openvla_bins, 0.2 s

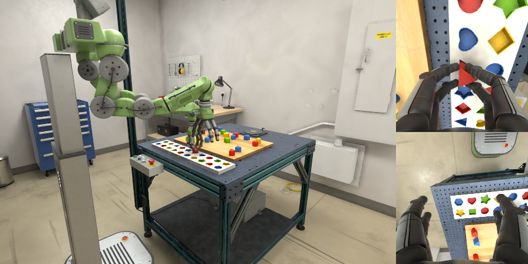R 35 21 1151, 1 97 25, -62 -19 76, 126, tips 18 -74 147, 18 74 147, -18 74 147, -18 -74 147. L -15 102 1459, 8 96 28, -73 25 -64, 8, tips 19 12 146, 18 -12 146, -18 -12 146, -18 12 146. Base. Camera 523, -1 -97 -25

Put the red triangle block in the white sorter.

128 128 128 128 128 128 255 128 128 128 128 128 128 128 128 128 128 128 128 128 132 129 128 128 128 0 128 128 128 128 128 128 128 128 128 128 128 128 128 128 128
